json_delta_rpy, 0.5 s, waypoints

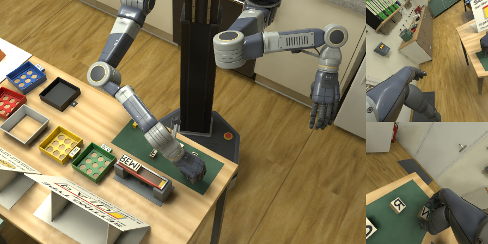R 544 45 24, 0 0 -100, 18 98 0, 22, tips 15 21 124, 15 73 126, 6 43 74, -10 40 66, -22 39 60. L 422 398 299, 0 0 -100, -100 0 0, 96, tips 15 12 123, 21 -106 124, 4 -106 125, -13 -107 122, -28 -104 102. Base. Camera 1327 100 1408, -59 -7 -81, -13 99 1

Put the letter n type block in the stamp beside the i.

{"right": {"position": {"x": 0.1, "y": 0.0, "z": 0.0}, "grip": 0.14, "thumb": {"thumb_x": 1.1, "thumb_y": 3.5, "thumb_z": 0.1}, "index": {"index_x": 0.1, "index_y": -8.0, "index_z": -0.8}, "middle": {"middle_x": -0.1, "middle_y": 0.2, "middle_z": 0.4}, "ring": {"ring_x": 0.0, "ring_y": -0.1, "ring_z": 0.0}, "little": {"little_x": 0.4, "little_y": 0.1, "little_z": -0.7}}, "left": {"position": {"x": 0.1, "y": 0.1, "z": -0.1}, "rotation": {"roll": 0.0, "pitch": -0.1, "yaw": 0.0}, "thumb": {"thumb_x": -0.1, "thumb_y": 0.0, "thumb_z": 0.0}}, "base": {"forward": 0.0, "left": 0.2, "turn_left": 0.0}}
